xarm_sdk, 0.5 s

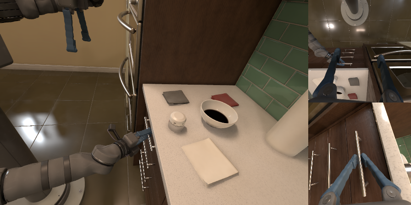R 670 166 36, 46 84 -27, 32 13 94, 10. L 343 236 366, 0 0 -100, -21 98 0, 124. Camera 714 -274 556, -8 79 -61, 97 20 13
right.set_servo_cartesian([669.7, 166.3, 35.7, 106.3, -12.0, 148.0])
right.set_gripper_position(71)
left.set_servo_cartesian([342.7, 235.8, 366.3, 180.0, 0.0, -168.1])
left.set_gripper_position(850)

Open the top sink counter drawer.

right.set_servo_cartesian([631.6, 150.1, 38.7, 106.2, -12.0, 148.0])
right.set_gripper_position(0)
left.set_servo_cartesian([349.8, 237.3, 353.3, 182.3, -2.2, -159.6])
left.set_gripper_position(775)
